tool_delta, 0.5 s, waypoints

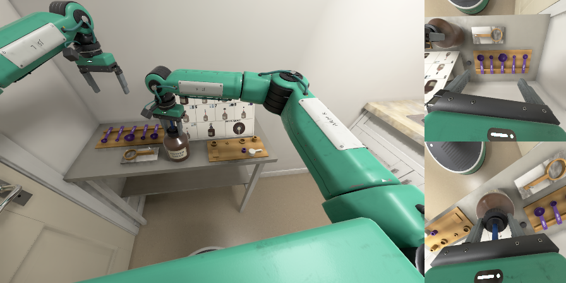R -162 396 444, 0 100 0, -97 0 25, 54. L -390 255 523, 0 100 0, -100 0 8, 110. Camera 548, 0 72 69, 100 0 0

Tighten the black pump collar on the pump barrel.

R499500504500500558495 L499500500500500500500
